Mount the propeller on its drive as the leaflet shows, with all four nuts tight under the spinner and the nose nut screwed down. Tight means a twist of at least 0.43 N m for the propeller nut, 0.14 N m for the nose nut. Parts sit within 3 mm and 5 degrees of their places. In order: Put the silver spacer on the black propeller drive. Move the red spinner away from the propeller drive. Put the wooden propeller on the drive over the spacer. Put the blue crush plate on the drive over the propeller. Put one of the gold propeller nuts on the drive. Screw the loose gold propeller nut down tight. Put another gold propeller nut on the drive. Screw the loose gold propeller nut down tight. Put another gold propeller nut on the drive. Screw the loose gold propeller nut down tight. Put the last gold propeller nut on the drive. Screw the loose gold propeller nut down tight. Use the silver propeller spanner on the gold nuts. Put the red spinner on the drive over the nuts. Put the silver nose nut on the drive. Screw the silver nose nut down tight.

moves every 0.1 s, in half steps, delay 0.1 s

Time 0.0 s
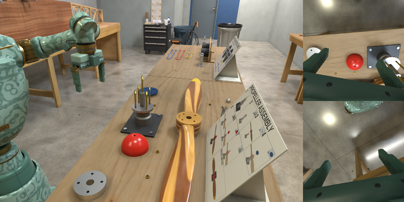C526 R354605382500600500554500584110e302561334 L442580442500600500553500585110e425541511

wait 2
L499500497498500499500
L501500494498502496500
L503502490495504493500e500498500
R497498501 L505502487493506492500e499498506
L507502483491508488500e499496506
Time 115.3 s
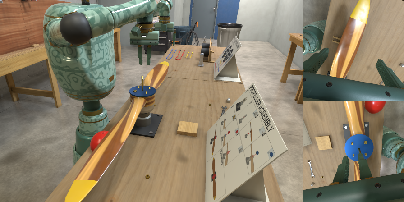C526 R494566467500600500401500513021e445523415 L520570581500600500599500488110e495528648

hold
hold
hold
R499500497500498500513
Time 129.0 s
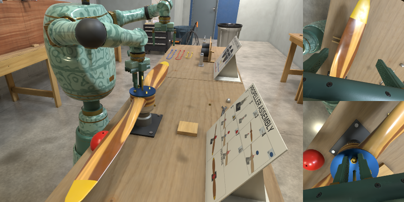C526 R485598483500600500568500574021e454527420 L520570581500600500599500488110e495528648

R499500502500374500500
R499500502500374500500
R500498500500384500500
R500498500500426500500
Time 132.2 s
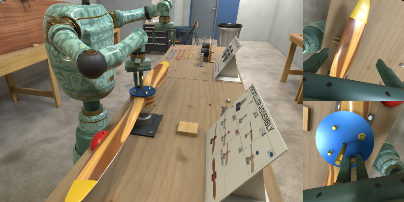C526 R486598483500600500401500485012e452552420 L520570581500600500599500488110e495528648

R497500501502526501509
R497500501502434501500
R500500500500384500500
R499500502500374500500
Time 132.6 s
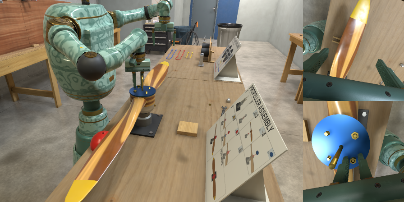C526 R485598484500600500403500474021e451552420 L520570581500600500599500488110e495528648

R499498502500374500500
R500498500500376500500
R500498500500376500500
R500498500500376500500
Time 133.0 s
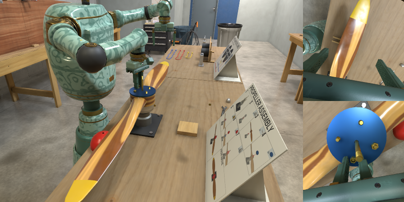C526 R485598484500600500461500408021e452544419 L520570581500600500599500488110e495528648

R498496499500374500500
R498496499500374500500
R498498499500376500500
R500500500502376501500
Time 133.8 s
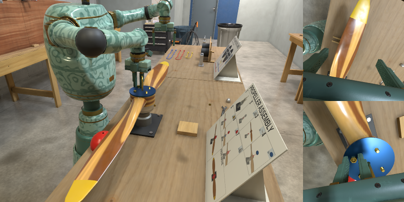C526 R485598484500600500596500471021e453534419 L520570581500600500599500488110e495528648

R500498500500376500500
R500498500500376500500
R500498500500374500500
R500500500502376501500
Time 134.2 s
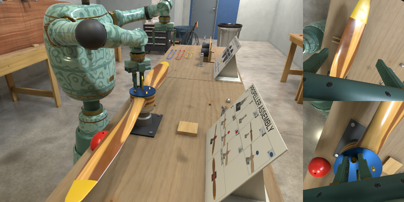C526 R485598483500600500582500557021e454528420 L520570581500600500599500488110e495528648

R500500500500376500500
R500500500500374500500
R497498501500376500500
R498498499500382500500
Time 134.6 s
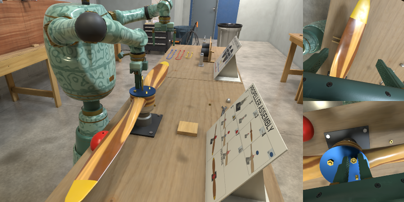C526 R485598483500600500507500600021e454523421 L520570581500600500599500488110e495528648

R498498499500424500500
hold
hold
hold
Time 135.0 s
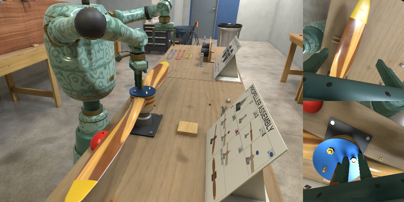C526 R485598483500600500463500593021e454520422 L520570581500600500599500488110e495528648

R499500502500550500486
R501500503500600500500
R502500501500622500500
R502500501500626500500
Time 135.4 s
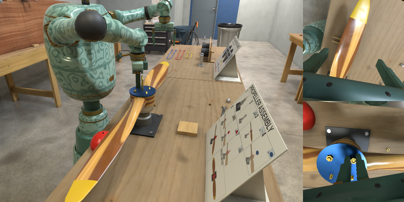C526 R485598484500600500518500598012e454523421 L520570581500600500599500488110e495528648

R502500501500626500500
R500500500500626500500
R501498498500624500500
R501498498500624500500
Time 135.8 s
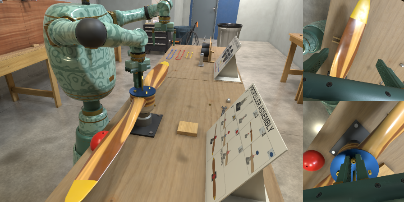C526 R485598484500600500583500556012e454527421 L520570582500600500599500488110e495528648

R501498498500624500500
R501498498498624499500
R498498499498624499500
R498500499500626500500
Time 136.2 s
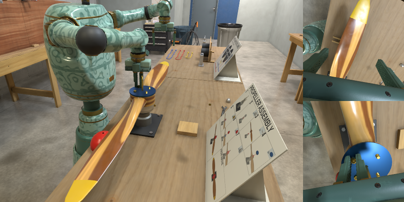C526 R485598484500600500596500471012e454532420 L520570582500600500599500488110e495528648

R498500499500626500500
R498500499500626500500
R497500498500624500500
R496500500500624500500
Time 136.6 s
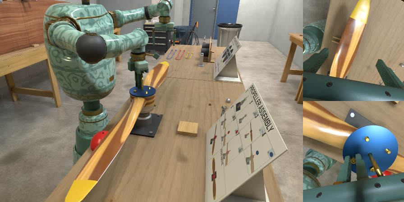C526 R486598484500600500526500404012e453540419 L520570582500600500599500488110e495528648

R496500500500624500500
R496500500500624500500
R495500502499624502500
R495500502500626500500
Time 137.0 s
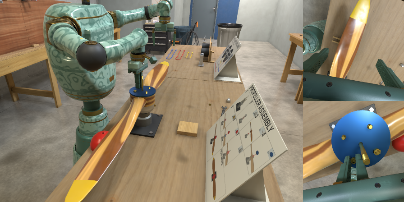C526 R486598484500600500441500419012e452546419 L520570581500600500599500488110e495528648

R496500502502624501500
R496500502502626501500
R496500502502624501500
R496500502500608500515
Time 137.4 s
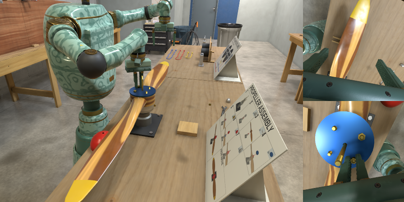C526 R486598483500600500401500485012e452551420 L520570581500600500599500488110e495528648

R499500502500524500509
R499500502500434500500
R500498500502384501500
R499498502502374501500
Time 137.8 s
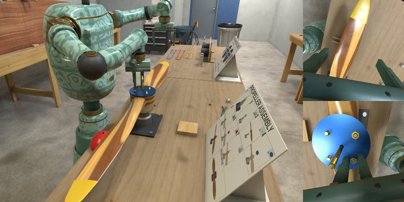C526 R485599484500600500403500474021e452551420 L520570581500600500599500488110e495528648

R500498500500374500500
R500498500500376500500
R500498500500374500500
R500498500500374500500
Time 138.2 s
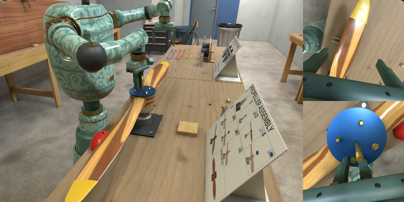C526 R485598484500600500461500408021e453544419 L520570582500600500599500488110e495528648

R498498499500376500500
R497498501500376500500
R499498502500376500500
R500498500502376501500
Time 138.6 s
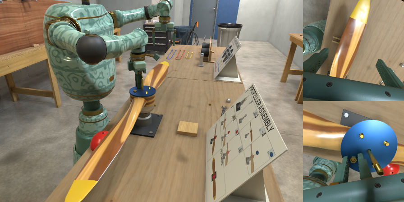C526 R485598484500600499548499412021e453537419 L520570581500600500599500488110e495528648

R500498500502376501500
R500498500500376500500
R499498502500376500500
R499498502500376500500
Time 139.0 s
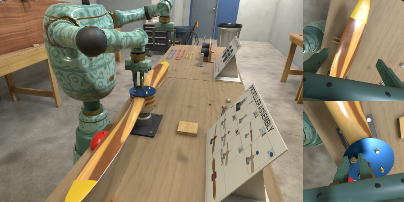C526 R485598484500600499596500471021e454533420 L520570581500600500599500488110e495528648

R500500500502374501500
R498500499502376501500
R498498499500376500500
R498498499500376500500
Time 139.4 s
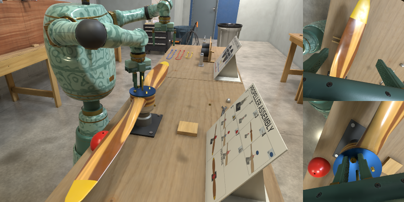C526 R485598484500600500575500566021e454527421 L520570581500600500599500488110e495528648

R500498500500376500500
R500498500500376500500
R500500500500376500500
R498500499500384500500
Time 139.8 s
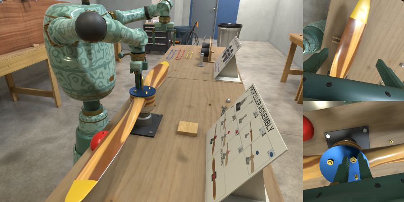C526 R485598484500600500496500600021e454522422 L520570581500600500599500488110e495528648

R500498500500424500500
hold
hold
R497500501
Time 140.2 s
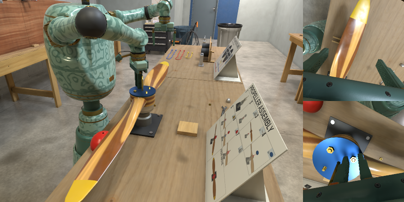C526 R486598484500600500463500593021e454520422 L520570582500600500599500488110e495528648

R497500501500508500486
R497500501500550500500
R498500499500596500500
R497500501500620500500
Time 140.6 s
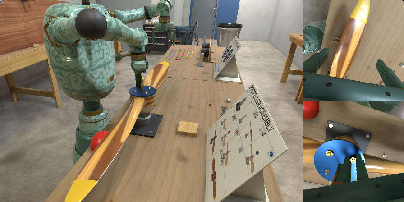C526 R485598484500600500485500599012e454521422 L520570581500600500599500488110e495528648

R497500501500626500500
R497500501500624500500
R497500501500626500500
R498500499500626500500
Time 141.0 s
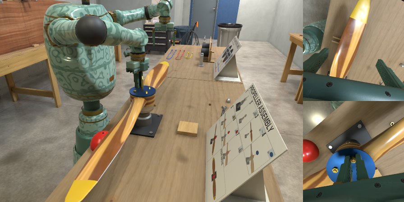C526 R485598484500600500568500574012e454525421 L520570581500600500599500488110e495528648

R498500499500624500500
R498500499500624500500
R497500501500626500500
R497500501500626500500
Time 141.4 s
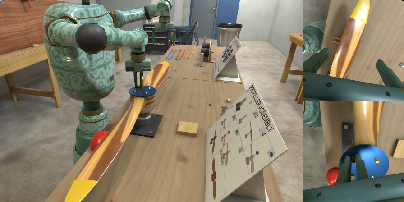C526 R485598484500600500600500493012e454531420 L520570582500600500599500488110e495528648

R497500501500624500500
R497500501500624500500
R498500499500626500500
R498500499500624500500
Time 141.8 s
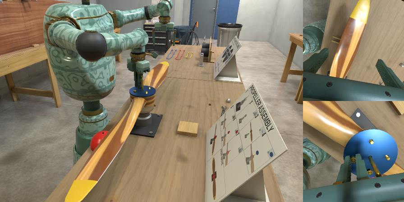C526 R485598484500600500556500417012e453537419 L520570581500600500599500488110e495528648

R498500499500622500500
R498500499500624500500
R498500499500626500500
R498500499500624500500
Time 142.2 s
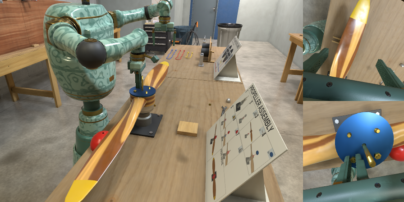C526 R485598484500600500471500404012e452543419 L520570582500600500599500488110e495528648

R498500499500626500500
R497500501500626500500
R497500501499624502500
R497500501500624500500
